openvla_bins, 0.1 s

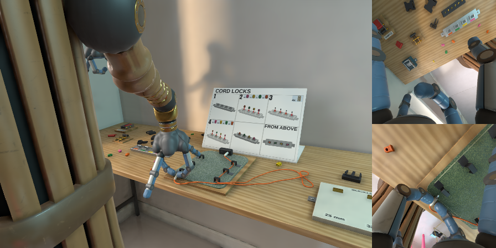R -34 185 833, 13 94 33, 81 9 -58, 11, tips 0 -15 162, 146 0 158, 0 15 163, -146 0 158. L -393 -201 1106, 8 96 27, 93 2 -36, 195, tips 0 110 179, 144 0 159, 0 -110 179, 26 0 114. Base. Camera 419, -8 -96 -27

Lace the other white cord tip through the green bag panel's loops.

128 129 128 128 128 128 14 128 128 128 128 128 128 128 128 128 128 128 128 128 128 128 128 128 128 255 128 128 128 128 128 128 128 128 128 128 128 128 128 128 128
